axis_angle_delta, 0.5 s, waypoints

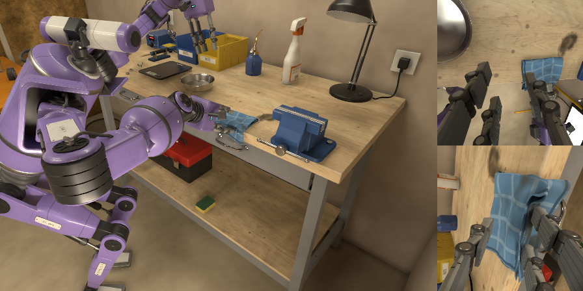R 590 -47 929, 59 64 -50, -34 -37 -87, 45. L 540 189 1110, 22 -22 -95, 87 -40 29, 41. Camera 517 -917 1397, 5 83 -55, 100 -6 0

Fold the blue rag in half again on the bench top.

right position: 0.1 0.0 0.0; rotation: 0.97 -0.23 -0.05 0.1; gripper: 4.5
left position: 0.6 -1.0 -0.8; rotation: 0.18 -0.01 -0.98 6.3; gripper: 3.7
